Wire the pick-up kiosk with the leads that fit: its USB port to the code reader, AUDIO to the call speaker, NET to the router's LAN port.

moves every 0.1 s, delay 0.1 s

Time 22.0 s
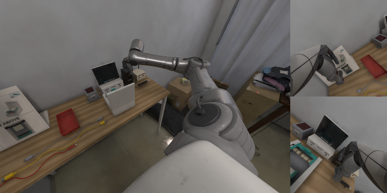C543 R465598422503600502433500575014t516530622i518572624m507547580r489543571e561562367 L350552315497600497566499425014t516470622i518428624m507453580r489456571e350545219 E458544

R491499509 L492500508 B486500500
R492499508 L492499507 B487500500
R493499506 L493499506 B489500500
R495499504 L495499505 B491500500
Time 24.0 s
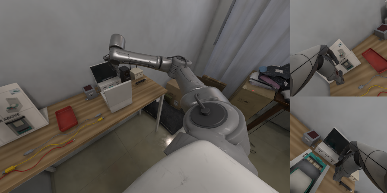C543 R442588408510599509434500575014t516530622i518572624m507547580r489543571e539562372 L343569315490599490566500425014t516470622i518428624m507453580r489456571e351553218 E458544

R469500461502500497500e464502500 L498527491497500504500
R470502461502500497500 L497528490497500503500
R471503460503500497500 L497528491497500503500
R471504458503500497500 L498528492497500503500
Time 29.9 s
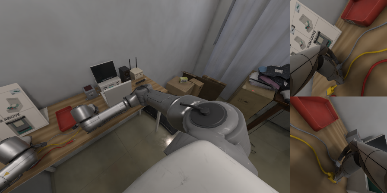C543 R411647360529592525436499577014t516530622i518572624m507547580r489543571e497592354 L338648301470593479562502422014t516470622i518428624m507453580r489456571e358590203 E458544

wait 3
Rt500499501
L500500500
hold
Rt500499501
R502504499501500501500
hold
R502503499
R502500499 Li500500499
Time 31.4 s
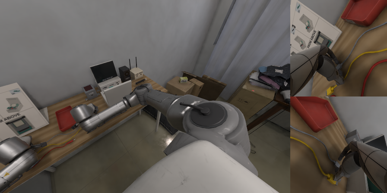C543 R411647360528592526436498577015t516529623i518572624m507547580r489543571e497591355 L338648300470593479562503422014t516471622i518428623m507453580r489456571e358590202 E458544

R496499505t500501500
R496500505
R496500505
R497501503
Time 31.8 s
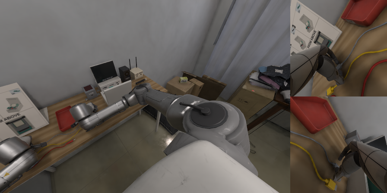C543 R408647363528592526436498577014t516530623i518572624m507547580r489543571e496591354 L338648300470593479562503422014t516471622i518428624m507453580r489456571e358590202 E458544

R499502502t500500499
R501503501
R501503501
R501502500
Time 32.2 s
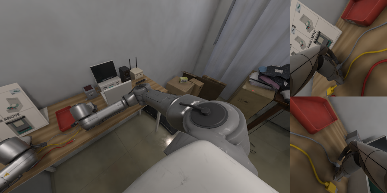C543 R408648363528592526436498577014t516529622i518572624m507547580r489543571e496591354 L338648300470593479562503422014t516471622i518428624m507453580r489456571e358590202 E458544

Li499499500
Lt500499500
hold
Rt500501500i500498500 Lt500498500i500502500
Rt500504500i500495500 Lt501495500i501505500
Ri500495500
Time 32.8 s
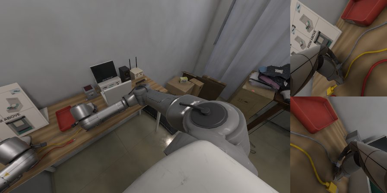C543 R408648363528592526436498577012t516531622i518571624m507547580r489543571e496591354 L338648300470593479562503422012t516469622i518429624m507453580r489456571e358590202 E458544

Rt501504500i501495500 Lt501495500i501505500
Rt501504500i501495500 Lt501495500i501505500
Rt501504500i501495500 Lt501495500
Rt500504500i500495500 Lt500499500i500502500
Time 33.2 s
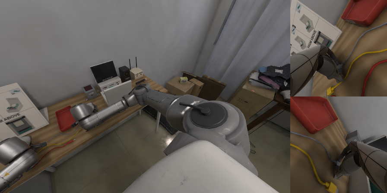C543 R408648363528592526436498577005t517535622i519565624m507547580r489543571e496591354 L337648301469593479562503422004t517463622i519433624m507453580r489456571e358590202 E458544

Rt500501500i500498499 Lt500498499i500503498
Rt500504498i500495497m500500499r500500498 Lt500495498i500506497m500500497r500500497
Rt500506497i501493496m500500496r500500497 Lt500494498i501507497
Rt500504499i501496498r500500497 Lt500494498m500500496r500500497
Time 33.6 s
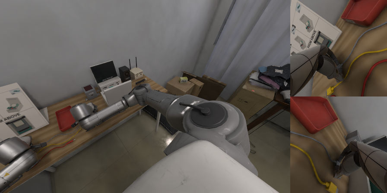C543 R408648363528592526436498577004t517536622i519564623m507547578r489544569e496591354 L338648300470593479562503422003t517463622i519435623m507453577r489456569e359590202 E458544

Rt500502500i500498499m500500497r500500497 Lt500494498m500500497r500500497
Rt500502500m500500497r500500497 Lt500494498m500500497r500500497
Rm500500497r500501497 Lt500495499i501505499m500500497r500500497
Rt500502499 Lt500497499i500502499m500500497r500499497
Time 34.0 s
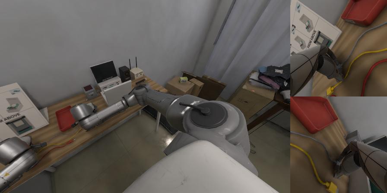C543 R408648363528592526436498577004t517536622i519565623m507547574r489544565e496591354 L338648300470593479562503422003t518463622i519435623m507453574r489456565e359590202 E458544

Lt500497500m500500497
Lt500496499i500503499m500499498r500499499
Lt500497499i501503499m500499500
Lt500497499m500500501
Rt500504499i501496499 Lt500495498i501505498
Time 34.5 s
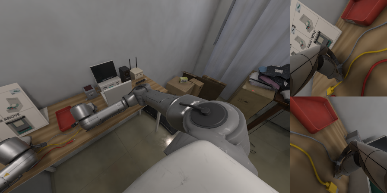C543 R408648363528592526436498577004t517536622i519565623m507547573r489544565e496591354 L338648300470593479562503422004t517463622i519434623m507452571r489455563e359590202 E458544

Rt500506499i501494498m500500498r500501499 Lt500491497i501509496m500500499
Rt500506499m500500497r500501498 Lt501487496i502513495m500499498r500499499
R501498500t500506499r500501497 L502498499t500491498i501508497m500499497r500499498e498497503
R501495500t500506498m500501498 L502496499t500494499i501505499
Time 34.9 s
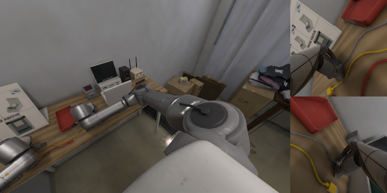C543 R408648363528592526436498577003t517536622i519564624m507547571r489545563e496591354 L338648300470593479562503422003t518462622i519435623m507452570r489454562e358590202 E458544

R501492500t500506498i501494497m500501498r500501498 L500492500t500495498i501505498m500500498r500499498
R502490500t500506498 L500489500t500494498
R502490500 L501489500t500494498
R502490500 L502489500t500494498
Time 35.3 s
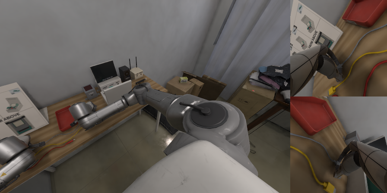C543 R408645363528592526436498577004t517536622i519564623m507548568r489546561e496590355 L338645300470593479562503422003t518462622i519435623m507452568r489453560e357587202 E458544

R501489499 L502489500
R501487499e497492503 L501488500
R501484500 L500485500
R501482500t500506498i501494498m500500499 L500482500t500494498
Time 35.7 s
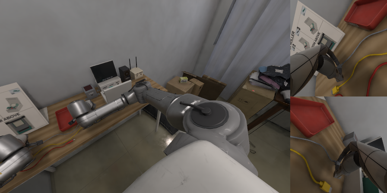C543 R408640363528592526436498577004t517536622i519564623m507548568r489547561e496587356 L338640300470593479562503422003t518462622i519435623m507452568r489453560e356585202 E458544

R501482499t500506498 L502481500t500494498
R501483500t500506498 L502482500t500494498
R501489500t500506498 L502488500t500494498
R501495500t500506498 Lt500494498
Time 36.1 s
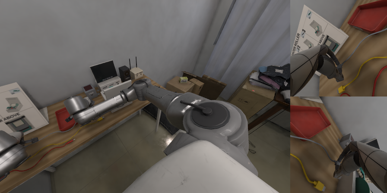C543 R408633363528592526436498577004t517536622i519564624m507548567r489547561e495584357 L338633300469593479562503422003t518462622i519435623m507452568r489453560e355582202 E458544

Rt500506498 Lt500494498
Rt500506498 Lt500494498
Rt499506498 Lt500494498
R501494498500498500500t499506498 L503494501500502500500t500494498
R499486496500494500500t499506498 L506485502500506500500t500494498
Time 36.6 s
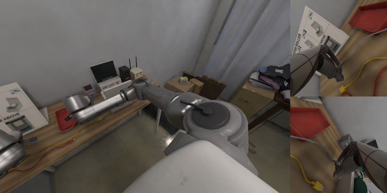C543 R408633363528592526436498577004t517536622i519564624m507548567r489547561e495584357 L338633300470593479562503422003t518462622i519435623m507452568r489453560e355582202 E458544

R497476494500490500500t499506498 L509474504500510500500t500494498e494483498
R495469492500486500500t499506498e503479509 L512466506500514500500t500495498
R494467492500483500500t499506498 L514464508500516500500t500494498i501507497
R494469492500483500500t499507498i501493497 L515467509500517500500t500492497i501508496
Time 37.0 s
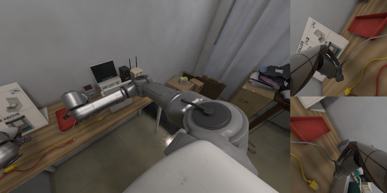C543 R405622361523592531424498565004t517536622i519564624m507548567r489547561e497577361 L341622303466593484548503413003t518462622i519435623m507452568r489453560e353574200 E458544

R494473492499483501500t500508497i502491496 L515473508500517500500t500491497i502509496
R493477492499483500500t500510497i502490496 L514476507500517500500t500489496i502510495
R493480492500483500500t500511496i502489495 L514480505500517499500t500488496i502512495
R493482492500483500500t500512496i502488494 L515481505500517499500t500486495i502513494
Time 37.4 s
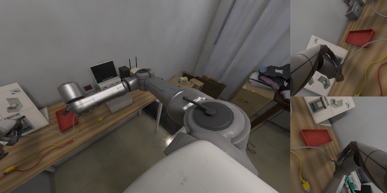C543 R401612358515592535410498543003t517537622i519564624m507548567r489547561e499570364 L347611306463593493525503403003t518462622i519435623m507452568r489453560e351567197 E458544

R494484492499483501500t500514495i502487493e506486506 L516482505500517499500t500486495
R494485492499482501500t500514495 L517483505501517499500t500486495
R495486493499483501500t500514495 L516485504501517500500t500486495
R495488493499483500500t500514495 L516487504500518500500t500486495
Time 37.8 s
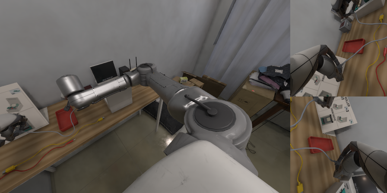C543 R398606355505592538402498519003t517537622i519563623m507548567r489547561e502565366 L353604308463593503500503400003t518462622i519436623m507452568r489453560e350561195 E458544

R495489494500483500500t500514495 L516489504500517499500t500486495
R495490494500482501500t500514495i503486493 L514491504500517499500t500486495
R495492493499482501500t500514495 L514493504500517500500t500487495
R496494494499483500500t500514495 L513494504500517500500t500487494e499488502
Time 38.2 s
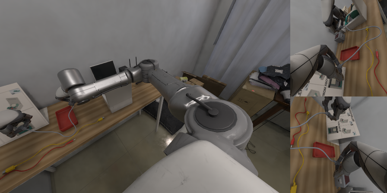C543 R394601352495592538400498493003t517537622i519563623m507548567r489547561e504561368 L359601310465593512474503403003t518462622i519436623m507452568r489453560e349556194 E458544

R495495494500483500500t500514495 L513495504500517499500t500486495
R495495493500483500500t500514495 L512495503500517499500t500486495
R495496493499483500500t500514495 L512495503500517500500t500487495
R496496493499483501500t500514495 L512496504500517500500t500487495
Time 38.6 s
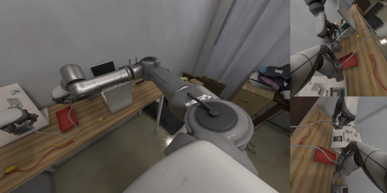C543 R391600349486592536405498468003t518537622i520563623m507548567r489547561e505558368 L364599311469593520451503413003t518462622i519436623m507452568r489453560e349552195 E458544

R497497494499483501500t500514495 L511497504500517499500t500486495
R497497495499483500500t500514495 L511498504500517499500t500486495
R497497495500485500500t500514495 L510498503500515500500t500486495
R497498496500488500500t500514495 L508498503500512500500t500486495
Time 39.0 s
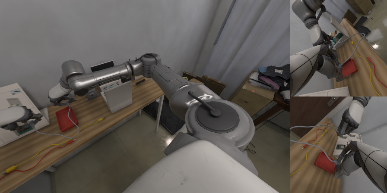C543 R388599347478592531416498446003t518537622i520563623m507548567r489547561e504554368 L369599313475593528431503428003t518462622i519436623m507452568r489453560e349549197 E458544

R499499497499493500500t500514495 L505498502500507500500t500489496i502510496
R500498498499497500500t500514495 L503498501500503500500t499493498i501506498
Rt500512496i501489495r500500499 Lt499495498i501505498
Rt500507498i500493497 Lt499495498
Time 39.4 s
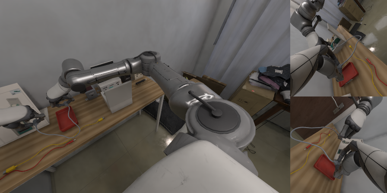C543 R387599346475593528422498438003t518537622i520563623m507548567r489547561e504553368 L370598314478593530424503435003t518462622i519435623m507452568r489453560e349549198 E458544

Rt500506498i500494498 Lt499494498
Rt500506498 Lt499494498 E508501
Rt500506498 Lt499494498 E532503
Rt500506498 L502499499t499494498 E566507
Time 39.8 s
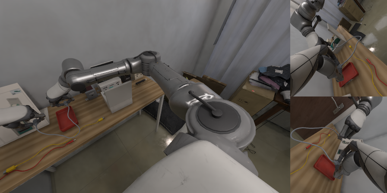C543 R389599347475593528421498439003t517537622i519564624m507548567r489547560e506553368 L371598316478593530424503436003t518463622i519435623m507452568r489453560e348549201 E459544

Rt500506498 Lt499494498 E597510
Rt500506498 Lt499494498 E615512
Rt500506498 Lt499494498 E615512
Rt500506498 Lt499494498 E594510
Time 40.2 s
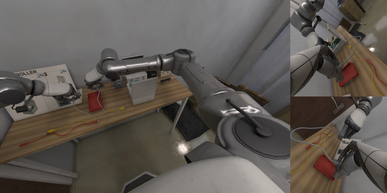C545 R441598379488593536403498474003t517537622i519564624m507548567r489546560e557552354 L413598357491593536405503470003t518463622i519435623m507452568r489453560e347548260 E481546

Rt500506498 Lt499494498 E560506
R502499499501500500500t500506498 Lt499494498
Rt500506498 Lt499494498
Rt500506498 Lt499494498
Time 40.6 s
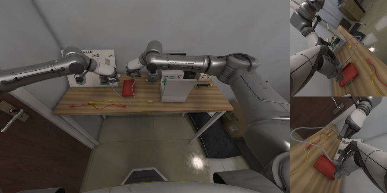C547 R482598389498592538400498501003t517537622i519564624m507548567r489546560e587552334 L448597374501593537400503496003t518463622i519435623m507452568r489453560e360548297 E497548

Rt500506498 Lt499494498
Rt500506498 Lt499494498
R500499498t500506498 Lt499494498
Rt500506498 Lt499494498
Rt500506498 Lt499494498 B505495500
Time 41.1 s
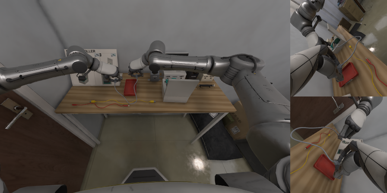C547 R482598389498592538400498501003t517537622i519564624m507548567r489546560e588552333 L449597375501593537400503496003t518463622i519435623m507452568r489453560e360548298 E497548

R501499499t500506498 Lt499494498 B513487500
Rt500506498 Lt499494498 B522478501
Rt500506498 Lt499494498 B530470500
Rt499506498 Lt499494498 B537462500
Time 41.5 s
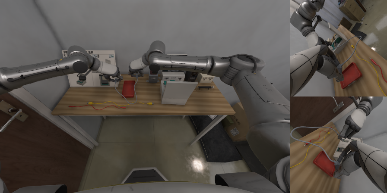C547 R483598390499592538400498501003t517537622i519564624m507548567r489547560e589552334 L450597376502593537400503496003t518463622i519435623m507452568r489453560e362548300 E497548

Rt499506498 Lt499494498 B542458501
Rt499506498 Lt499494498 B545455501
Rt499506498i501493497 Lt499494498 B546455500
Rt499506498 Lt499494498 B544456500
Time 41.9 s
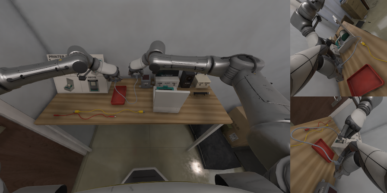C547 R482598389498592538400498501003t517536622i519564624m507548567r489547560e587552333 L449597375501593537400503496003t518463622i519435623m507452568r489453560e360548298 E497548

Rt499506498 Lt499494498 B541459501
Rt499506498 Lt499494498 B535464501
Rt499506498 Lt499494498 B528472500
Rt499507498 Lt499494498 B519481500
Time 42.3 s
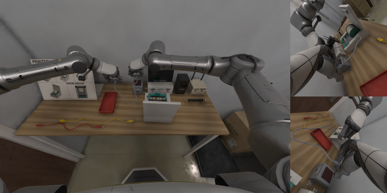C547 R482598388498592538400497501004t517536622i519564624m507548567r489547560e587551332 L449597374501593537400503496003t518463622i519435623m507452568r489453560e359548297 E497548

Rt499507498 Lt499494498 B510490500
Rt499506498 Lt499494498
Rt499506498 Lt499494498
Rt499507498 Lt499494498
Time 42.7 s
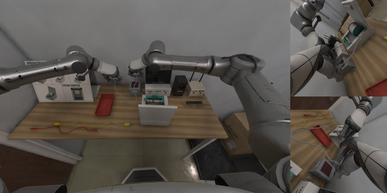C547 R482598388498592538400498501004t517536622i519564624m507548567r489547560e588551333 L449597374501593537400503496003t518463622i519435623m507452568r489453560e360548298 E497548

Rt499507498 Lt499494498
Rt499507498 Lt499494498
Rt499507498 Lt499494498
Rt499507498 Lt499494498
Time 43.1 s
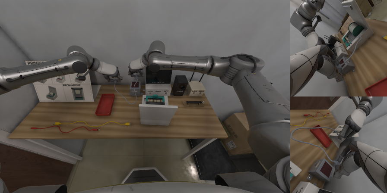C547 R482598389498592538400498501003t517536622i519564624m507548567r489547560e587552333 L449597375501593537400503496003t518463622i519435623m507452568r489453560e360548298 E497548

Rt499507498 Lt499494498
Rt499507498 Lt499494498
Rt499507498 Lt499494498
Rt499507498 Lt499494498
Rt499507498 Lt499494498
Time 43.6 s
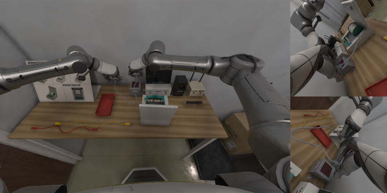C547 R483598389498592538400498501003t517536622i519564624m507548567r489547560e588552333 L449597375501593537400503496003t518463622i519435623m507452568r489453560e360548298 E497548

Rt499507498 Lt499494498
Rt499507498 Lt499494498
R505500498t499507498 L504503499t499494498
R512503497t499507498 L510509500t499494498
R520507497t499507498 L517517501t499494498
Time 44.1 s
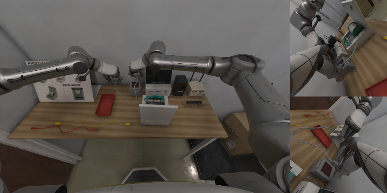C547 R485599388498592538400498501003t517536622i519564624m507548567r489547560e590552332 L451599375502593537400503496003t518463622i519435623m507452568r489453560e361549299 E497548

R527509497t499507498 L522524502t499494498
R531511496t499507498 L524528503t499494498
R532511495t499507498 L524529503t500493498
R532512495t499507497 L524528502t500492497i501507497
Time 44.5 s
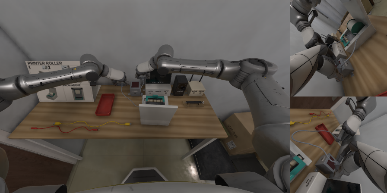C547 R496603387498592539400498501003t517536623i519564624m507548567r489547560e599554327 L460611376501593537400503496003t518463622i519435623m507452568r489453560e367558305 E497548

R530512496t499507497 L524527502t499490496i501509496
R526511497t499507498 L521523502501501500500t500489496i502510496
R519508497t499506498 L516517502t500488496i502512495
R511504498t499506498 L509509500t500486495i502513494
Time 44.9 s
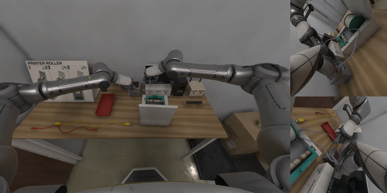C547 R507608386498592538400497501003t517536622i519564624m507548567r489547560e607555322 L469621378501593537400503497003t518462622i519435623m507452568r489453560e373566309 E497548

Rt499506498 L503503499t500491497i501508497
Rt499507498 Lt499494498i501504498
Rt499507498 Lt499494498
Rt499507498 Lt499494498i501505498
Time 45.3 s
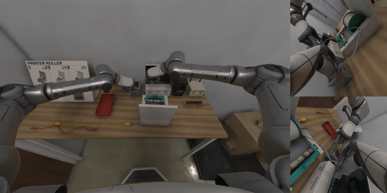C547 R508608386498592538400498501003t517536622i519564624m507548567r489547560e608555322 L470622378502593537400503497003t518462622i519435623m507452568r489453560e374567310 E497548

Rt499507498 Lt499494498
Rt499507498 L501500498t499494498
Rt499507498 L504504499t499494498
Rt499507497 L508509500499500500500t499494498
Rt499507497 L512514500t499494498
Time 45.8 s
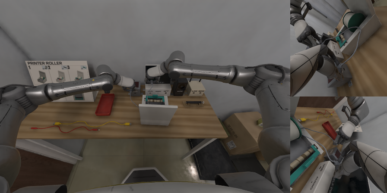C547 R508608386498592538400498501003t517536622i519564624m507548567r489547560e608555322 L471624378502593537400503497003t518462622i519435624m507452568r489453560e375569310 E497548

Rt498507498 L512517500499501499500t499494498
Rt498506498 L511518500t499494498
Rt498506498 L508518501500501499500t499494498
Rt498506498 L507519501500500499500t499494498
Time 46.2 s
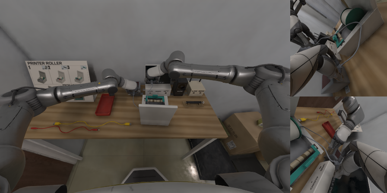C547 R508608386498592538400498501003t517536622i519564624m507548567r489547560e608555322 L476632379503593536400504498003t518462622i519435624m507452568r489453560e379574312 E497548

Rt498507498 L505518502t499494498
Rt498507498 L503515502t499494498
Rt498507498 L501510502t499494498
Rt498507498 L500504500t499494498
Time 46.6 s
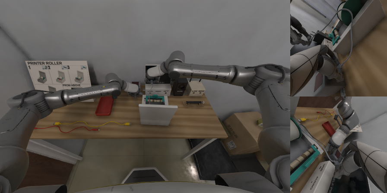C547 R508608386498592538400498501003t517536622i519564624m507548567r489547560e608555322 L477638380503594535400504498003t518462622i519435624m507452568r489453560e382578312 E497548

Rt498507498 Lt499494498
Rt498507497 Lt499494498
Rt498507497 Lt499494498
Rt498507497 Lt499494498
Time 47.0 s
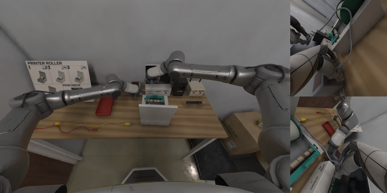C547 R508608386498592538400498501003t517537622i519564624m507548567r489547560e608555322 L477639380503593536400505498003t518462622i519435624m507452568r489453560e382578312 E497548

Rt498506498 L498498499t499494498
Rt498506498 L496498499t499494498
R500499498t498506498 Lt499494498
Rt498507498 Lt499494498
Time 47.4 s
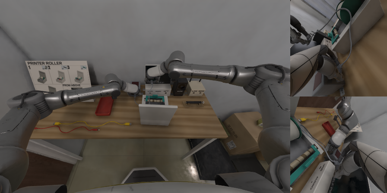C547 R508608386498592538400498501003t517536622i519564624m507548567r489547560e608555322 L476638380504593536400505498003t518462622i519435624m507452568r489453560e381578312 E497548

Rt498507498 Lt499494498
Rt498507498 Lt499495498
R500499499t498507498 Lt499495498
Rt498507498 L500498500t499494498
Rt498507498 L499498501t499494498
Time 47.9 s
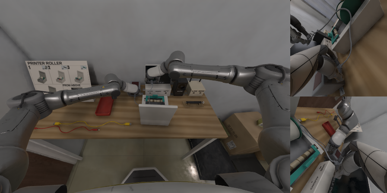C547 R508608386498592538400498501003t517536622i519564624m507548567r489546560e608555322 L476638380503593536400504498003t518462622i519435624m507452568r489453560e381578312 E497548

Rt498507498 L499499501t499494498
Rt498507497 L500499501t499494498
Rt498507497 L500499502t499494498
Rt498507498 L500499502t499494498
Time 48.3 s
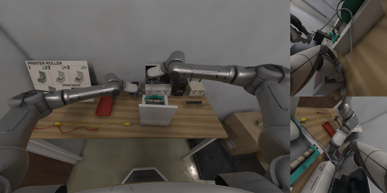C547 R508608386498592538400498501003t517537622i519564624m507548567r489547560e608555322 L476638381504593535400505498003t518462622i519435624m507452568r489453560e382577312 E497548

Rt498506498 L500500501500500500500t499493498i501507497
Rt498506498 Lt499492497i501509496
Rt498507498 Lt499490497i501510496
Rt498507498 Lt500489496i502511495
